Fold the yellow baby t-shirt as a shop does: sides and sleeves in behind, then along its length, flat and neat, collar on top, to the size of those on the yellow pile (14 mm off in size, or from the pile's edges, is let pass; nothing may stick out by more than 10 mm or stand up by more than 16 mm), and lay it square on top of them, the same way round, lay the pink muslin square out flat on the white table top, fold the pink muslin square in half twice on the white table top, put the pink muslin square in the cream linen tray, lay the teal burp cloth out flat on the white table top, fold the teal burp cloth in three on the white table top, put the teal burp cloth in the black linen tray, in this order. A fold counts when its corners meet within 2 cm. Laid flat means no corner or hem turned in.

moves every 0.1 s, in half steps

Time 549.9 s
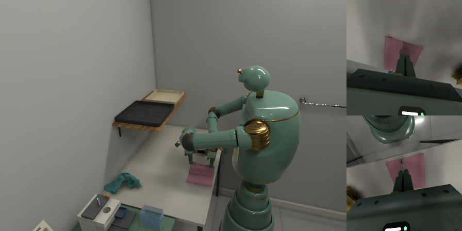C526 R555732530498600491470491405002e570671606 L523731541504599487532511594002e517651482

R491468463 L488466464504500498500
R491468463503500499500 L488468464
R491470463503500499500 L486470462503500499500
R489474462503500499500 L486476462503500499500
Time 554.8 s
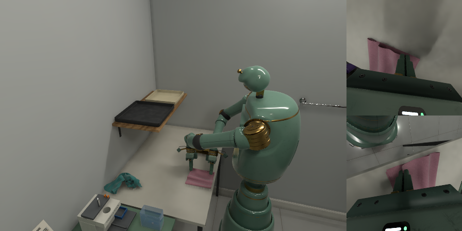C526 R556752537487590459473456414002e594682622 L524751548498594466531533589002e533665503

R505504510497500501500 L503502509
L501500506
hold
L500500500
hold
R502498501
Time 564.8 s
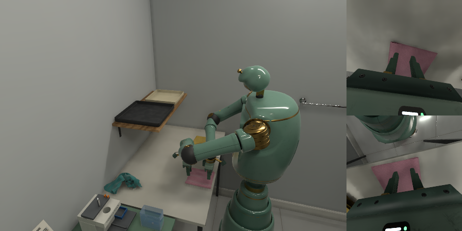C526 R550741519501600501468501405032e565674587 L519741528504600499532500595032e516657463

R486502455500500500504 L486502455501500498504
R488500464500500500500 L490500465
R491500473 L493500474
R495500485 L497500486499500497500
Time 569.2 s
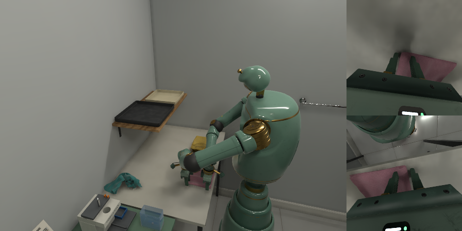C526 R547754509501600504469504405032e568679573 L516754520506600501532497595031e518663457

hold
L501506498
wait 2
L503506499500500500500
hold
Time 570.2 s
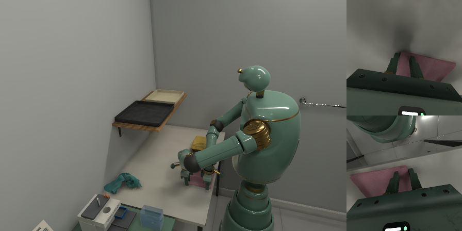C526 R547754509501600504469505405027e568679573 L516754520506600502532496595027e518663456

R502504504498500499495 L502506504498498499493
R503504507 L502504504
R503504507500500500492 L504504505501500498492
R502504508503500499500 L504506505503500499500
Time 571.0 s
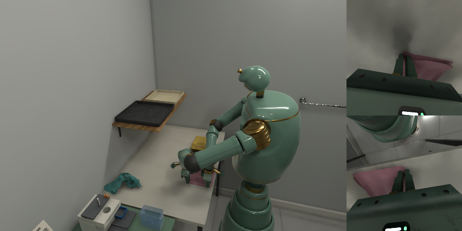C526 R547754512502600506470506405007e568679574 L517754522507600504531494595008e518664457

R503504507502500497497 L503504507503500499497
R505506508 L503504507
R506504506503500499500 L502506504503500499500
R504504505503500499500 L502504504
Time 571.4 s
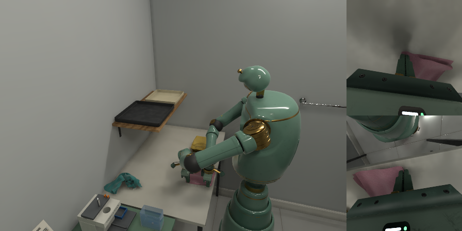C526 R548754512502600507470508405002e568679574 L517754522507600505531493595000e518664457

hold
hold
hold
R503506502
hold
hold
R503504502
hold
hold
R502506501
hold
hold
R503504502
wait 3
R502506501
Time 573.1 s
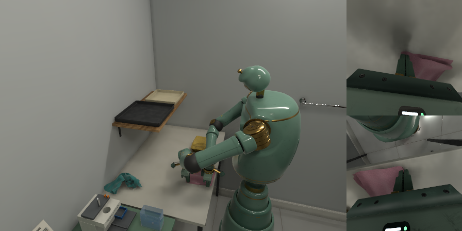C526 R548754513502600508470508405002e568679574 L517754523507600506531492595000e518664457

hold
hold
R502504501 L502506501
hold
L502504501
hold
R502506501
hold
hold
R502504501
hold
hold
hold
R502506501
hold
hold
R502504501
hold
hold
hold
R502506501
hold
hold
R502504501
hold
hold
hold
R502506501
hold
hold
R502504501
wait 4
L500498500497500501500
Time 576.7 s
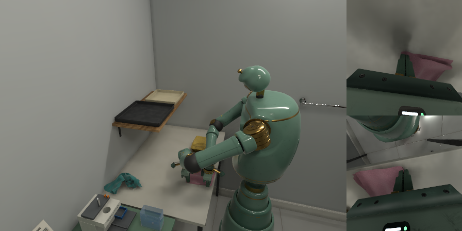C526 R548754513502600508470508405002e568679574 L517754523507600506531492595000e518664457

L502494501496500500500
L502490501494500501500
L500486500494500501510
L500484500
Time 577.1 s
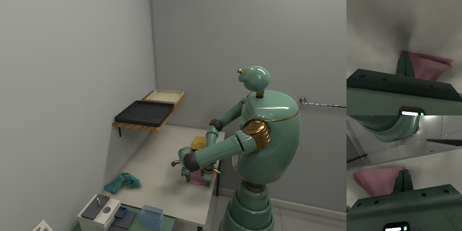C526 R548754513503600508470508405002e568679574 L517752523507600502531496595008e518663458

L500486500498500499512
L500488500
L500488500500500500510
L501490498
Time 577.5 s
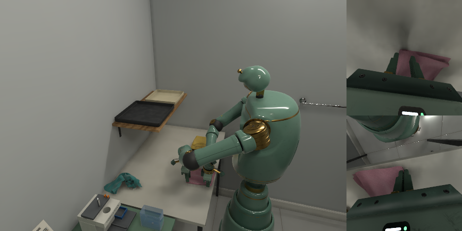C526 R548754513503600508470508405002e568679574 L517749523507600501531497595030e517661458

L501492498
hold
hold
L500500500
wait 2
R502502501 L500498500
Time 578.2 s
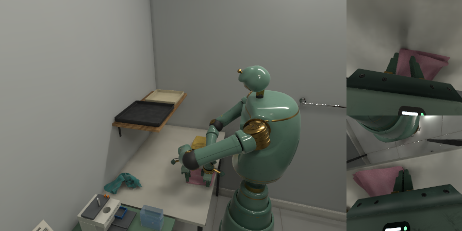C526 R548754513503600508470508405002e568679574 L517748523507600501531496595030e517660458

R502498501501500503500 L500494500
R500494500501500506500 L499492497
R501488498503500507500 L501490498
R499486497503500507500 L502490497
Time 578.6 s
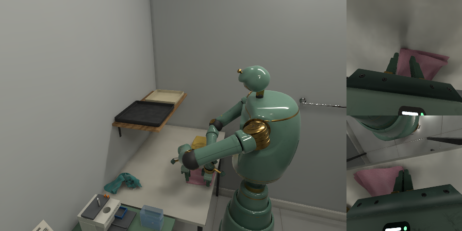C526 R548753513499600509469508405002e567678574 L517747522507600501531497595030e516660457

R500486496502500508500 L502490497500502500500
R499486497502500508500 L502492497
R499488497503500507500 L501492498
R499490497502500504500 L501492498
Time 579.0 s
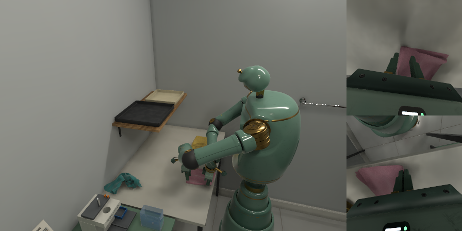C526 R547750512494599510469508405002e566677574 L518745522507600501532496595030e516658456

R501494498501500503500 L499494497
R501496498 L501496498
hold
hold
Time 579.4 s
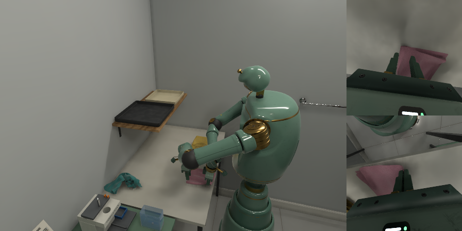C526 R547749512493599510469508405002e566676574 L518744521507600501532496595030e516658456

L500500500
hold
R502500501
R502504501498500499500 L500498500
R502508501495500497500 L500496500499500502500
R500510500492500495500
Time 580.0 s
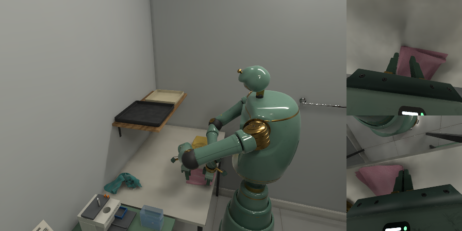C526 R547750512494599509469507405002e566677575 L517744521507600501532497595030e516658456

R499510502490500493500 L500496500497500501500
R499510502489500495500 L500496500
R499510502491500496500 L499494502
R502508501493500496500 L500494500497500501500
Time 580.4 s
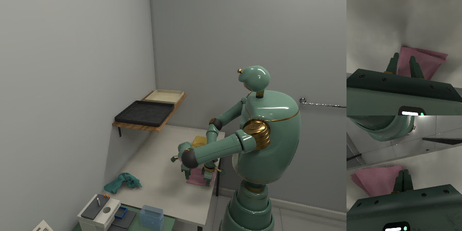C526 R547752512498600502469501405002e568679578 L517743522506600500532498595030e516657457

R502506501497500498507 L500494500
R501502503498500499500 L500494500497500501500
R501498503498500499506 L499494502
L499494502498500499500
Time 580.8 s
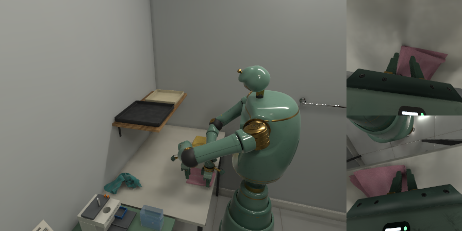C526 R547753512499600500469500405014e568679579 L517742522506600498532500595030e515656458

R502498501500500500508 L499494502
R502498501 L499494502
R503494502 L501496503
R502488504 L501496503
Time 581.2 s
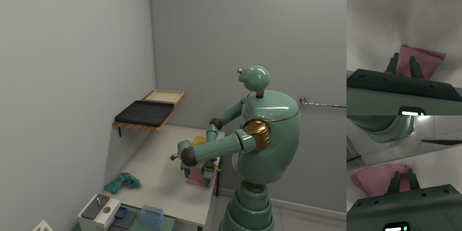C526 R548752513499600500469500405022e568679579 L517741522507600498532500595030e515656458

R501482503 L501494503
R501474503 L501494506
R502468501500502500505 L500496507
R501470503 L500496507
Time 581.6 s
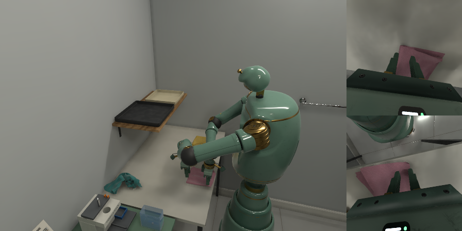C526 R548747513499600500469499405022e567677581 L517740523507600498532500595030e515655459

R502472504 L503496509
R506476513 L505496518
R508482524500498500508 L509496527
R511484538 L513496539
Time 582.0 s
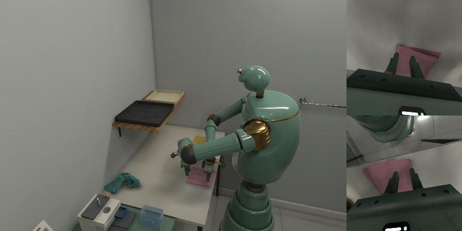C526 R548742516499600500469499405030e565674585 L517739527507600497532500595030e515655462

R516484549 L516496546
R517486554 L516496549499500502500
R516490553 L515496548
R514492545 L512498541
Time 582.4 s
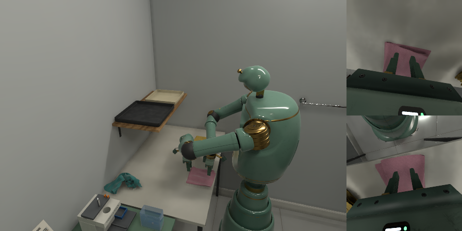C526 R552739527499600499469499405030e567672597 L520738537506600497532501595030e516656472

R512494534 L511498531
R505496518
L502498504
hold
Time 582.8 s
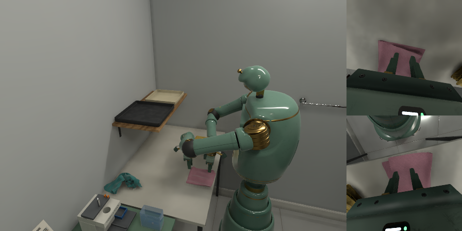C526 R553738531499600499469499405030e568671601 L522738541506600497532501595030e517656476

hold
R503504507500494500503 L500498507499500497500
R506508513500486500507 L499498513
R509512520501480498500 L499500521499500497500
